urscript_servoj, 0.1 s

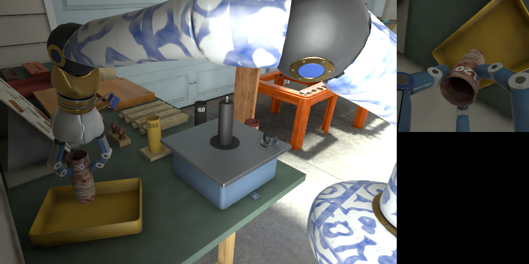R joints 111 -57 129 61 37 60 -147, 551 450 43, 32 8 -94, -94 12 -31, 39, tips 0 -28 146, 24 13 147, -24 14 147. Torso joints 505. Camera 39 538 357, 69 -55 -47, -62 -78 0
servoj([1.9330, -0.9966, 2.2601, 1.0579, 0.6469, 1.0411, -2.5577])
rq_move(185)
set_thumb([0.000, -0.028, 0.146])
set_index([0.024, 0.013, 0.147])
set_middle([-0.024, 0.014, 0.147])
set_torso([0.505])

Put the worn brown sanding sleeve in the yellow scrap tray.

servoj([1.9406, -1.0142, 2.2689, 1.0550, 0.6525, 1.0381, -2.5598])
rq_move(212)
set_thumb([0.000, -0.020, 0.144])
set_index([0.013, 0.008, 0.142])
set_middle([-0.012, 0.007, 0.142])
